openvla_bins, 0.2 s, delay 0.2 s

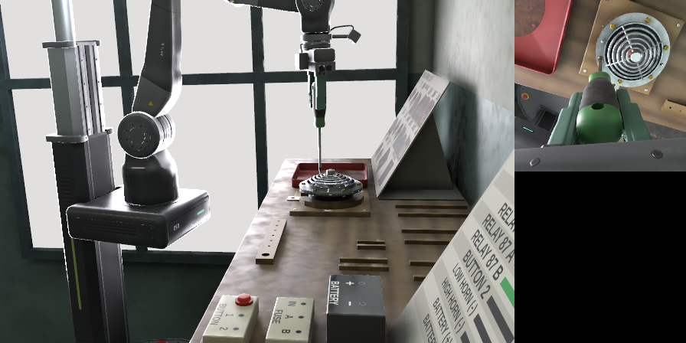R 136 -154 1295, 4 97 23, 25 21 -95, 31. Base. Camera 378, -4 -97 -23

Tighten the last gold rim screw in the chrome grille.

128 129 128 128 128 128 50 128 128 128
